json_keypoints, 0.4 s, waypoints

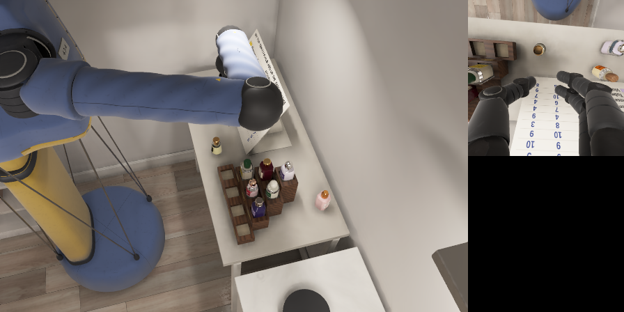R 624 -58 188, 0 0 -100, -1 100 0, 37, tips 0 -30 177, 15 29 178, -15 29 178. Base. Camera 383 -1058 1456, 14 54 -83, 97 -25 1
{"arm": {"points": [624.7, -58.2, 307.9, 624.8, -86.8, 187.9, 624.2, -29.8, 187.9], "thumb": [0.0, -30.4, 177.0], "index": [15.2, 29.1, 178.0], "middle": [-15.2, 29.1, 178.4]}, "base": [0.0, 0.0, 0.000]}

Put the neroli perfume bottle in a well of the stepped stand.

{"arm": {"points": [631.4, 96.3, 298.6, 632.2, 67.6, 178.7, 631.0, 124.3, 178.5], "thumb": [0.0, -30.5, 176.9], "index": [15.2, 29.2, 177.9], "middle": [-15.2, 29.2, 178.3]}}
